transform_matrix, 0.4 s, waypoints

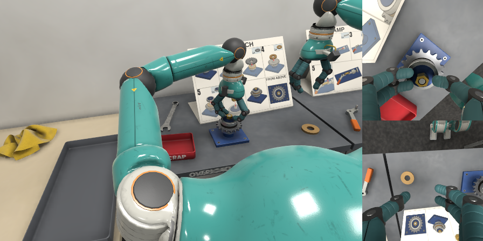R 439 -281 192, 0 0 -100, 0 100 0, 43, tips 0 -31 145, 12 30 146, -12 30 146. L 485 -47 82, 0 0 -100, -82 -57 0, 28, tips 0 23 129, 12 -22 130, -12 -22 130. Base. Camera -152 200 515, 83 -10 -54, -16 -98 -7
right matrix: -1.000 0.000 0.000 0.439 0.000 1.000 0.004 -0.281 0.000 0.004 -1.000 0.192; gripper: 0.043; thumb: 0.000 -0.031 0.145; index: 0.012 0.030 0.146; middle: -0.012 0.030 0.146
left matrix: 0.568 -0.823 -0.003 0.485 -0.823 -0.568 0.000 -0.047 -0.002 0.002 -1.000 0.082; gripper: 0.028; thumb: 0.000 0.023 0.129; index: 0.012 -0.022 0.130; middle: -0.012 -0.022 0.130
base: 0.000 0.000 0.000

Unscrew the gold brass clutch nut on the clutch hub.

right matrix: -1.000 0.000 0.000 0.439 0.000 1.000 0.004 -0.280 0.000 0.004 -1.000 0.192; gripper: 0.044
left matrix: -0.281 -0.960 -0.001 0.485 -0.960 0.281 0.000 -0.046 0.000 0.001 -1.000 0.081; gripper: 0.029
